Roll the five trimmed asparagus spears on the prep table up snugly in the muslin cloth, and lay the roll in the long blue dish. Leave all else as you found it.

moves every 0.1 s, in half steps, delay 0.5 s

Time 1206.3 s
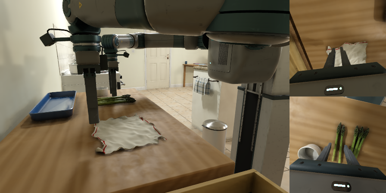C514 R457553474500600501532500405054e493479550 L464543357500600500471500596021e531485306

hold
hold
hold
hold
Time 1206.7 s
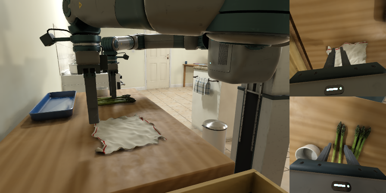C514 R457556473500600501532501405054e493481550 L464543357500600500471500596021e531485306

R503498502500500500497
R503498502500500500496
R502498501500500500508
hold
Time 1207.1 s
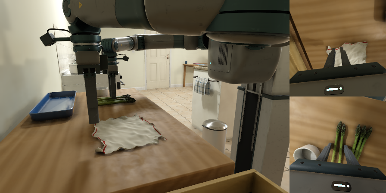C514 R456558473500600501532500405054e493482549 L464543357500600500471500596021e531485306

R503498499500500500497
hold
R502498501500500500497
R502498501
R502498501500500500497
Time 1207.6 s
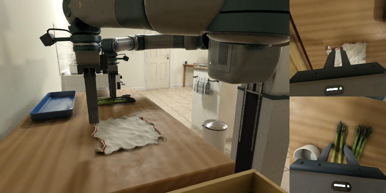C514 R456558473500600501532501405052e493482550 L464543357500600500471500596021e531485306

hold
R502498501500500500497
hold
R502498501500500500497
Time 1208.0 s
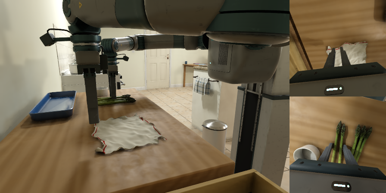C514 R456558473500600501532501405047e493482549 L464543357500600500471500596021e531485306

hold
R502498501500500500497
hold
R502498501500500500497
